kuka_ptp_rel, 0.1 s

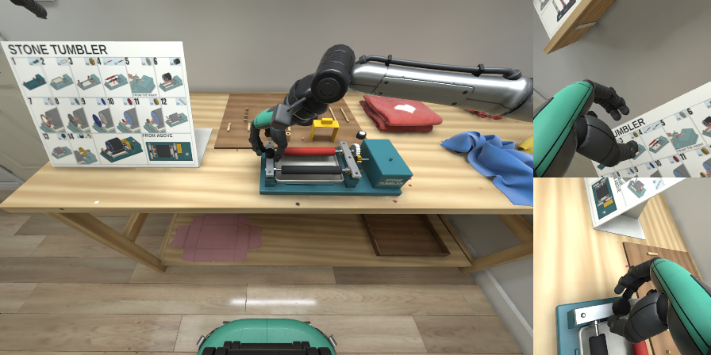R joints 113 40 -94 108 85 -54 19, 528 -5 80, 0 -1 -100, 61 79 -1, 31, tips 15 24 124, 23 70 125, 6 70 125, -10 40 62, -22 39 57. L joints 147 76 -95 114 64 -73 49, 573 335 353, 48 9 -87, -86 -15 -49, 38, tips 15 -20 125, 24 -73 125, 6 -73 125, -10 -40 66, -21 -39 59. Torso joints 142. Base. Head 0 34. Camera 201 0 373, 65 0 -76, 0 -100 0

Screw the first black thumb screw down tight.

R: PTP_REL {A1 -2.13, A2 -1.51, A3 2.55, A4 -4.26, A5 6.82, A6 -3.43, A7 -14.38}
R: GRIP(23.6)
R: SET_thumb({thumb_x 0.8, thumb_y 4.6, thumb_z -0.9})
R: SET_index({index_x -0.9, index_y -1.7, index_z 0.1})
R: SET_middle({middle_x 0.0, middle_y -1.7, middle_z 0.1})
R: SET_ring({ring_x 0.0, ring_y -0.1, ring_z -1.4})
R: SET_little({little_x 0.4, little_y 0.9, little_z -1.8})
L: GRIP(37.9)
